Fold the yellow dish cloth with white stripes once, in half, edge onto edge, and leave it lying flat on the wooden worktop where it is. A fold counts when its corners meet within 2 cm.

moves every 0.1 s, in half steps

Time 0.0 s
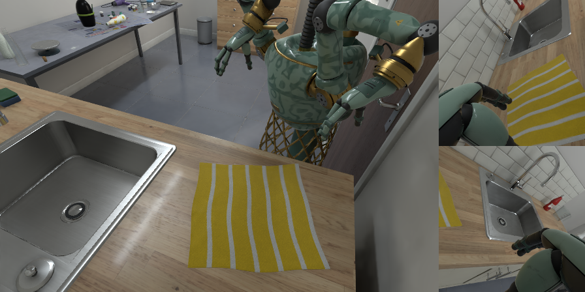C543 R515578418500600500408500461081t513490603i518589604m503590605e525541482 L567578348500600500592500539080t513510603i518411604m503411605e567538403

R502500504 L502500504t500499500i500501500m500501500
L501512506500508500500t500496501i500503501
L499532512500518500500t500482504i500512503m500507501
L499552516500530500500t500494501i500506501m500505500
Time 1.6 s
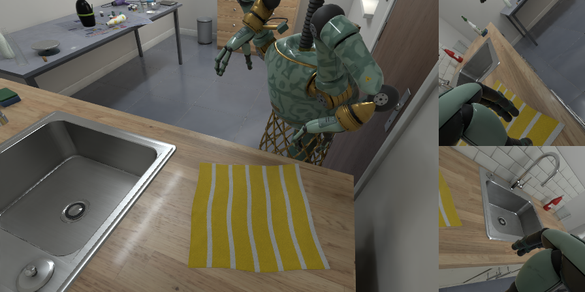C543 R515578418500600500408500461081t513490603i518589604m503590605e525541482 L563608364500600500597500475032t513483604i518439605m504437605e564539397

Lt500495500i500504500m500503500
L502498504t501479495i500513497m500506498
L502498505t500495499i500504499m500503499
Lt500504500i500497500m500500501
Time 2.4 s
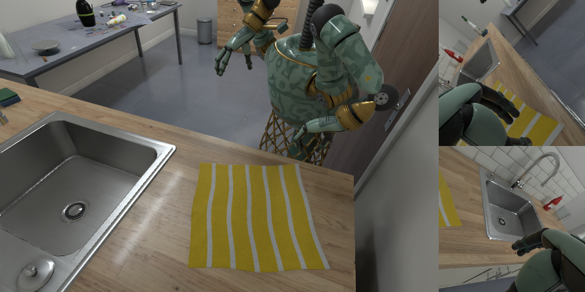C543 R514578418500600500408500461081t513490603i518589604m503590605e525541482 L563608364500600500597500475029t512482604i518440605m504440605e564539398

R490500531 L495538498
R485500544 L492554497
R480500553 L492568497
R479500556 L495574498
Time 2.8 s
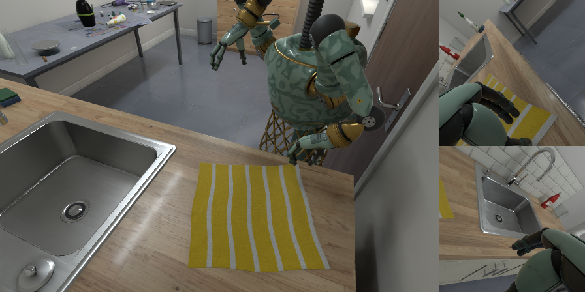C543 R510578428500600500408500461081t513490603i518589604m503590605e522542491 L562622363500600501597500475029t512482604i518440605m504440605e563543390

R480500553 L497570499
R485500544 L500548500
R489500534 L503524501498500501500
R496500520 L502510504
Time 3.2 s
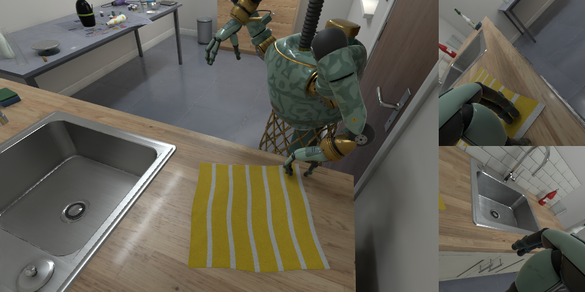C543 R507578436500600500408500461081t513490603i518589604m503590605e520544500 L561630363500600500597500475029t512482604i518440605m504440605e562547381

hold
L503506501t501500501i500499501
R500500500 Lt502500501m500499501
Lt502497501i500502501m500502501
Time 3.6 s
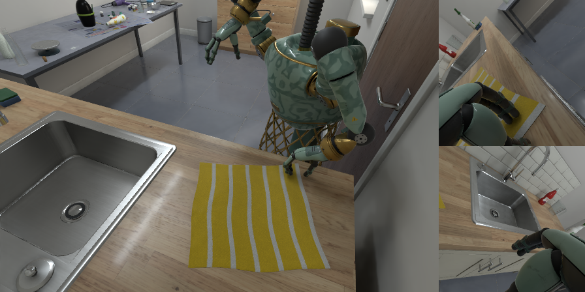C543 R507578437500600500408500461081t513490603i518589604m503590605e519544501 L561630363500600500597500475029t511482604i518440605m504440605e562547381

L498506501t502496500i500501500m500501500
L496504502t502491498i500505499m500503499
L496504502t502485497i500508498m500505499
L495504502t502488498i500506499m500504500
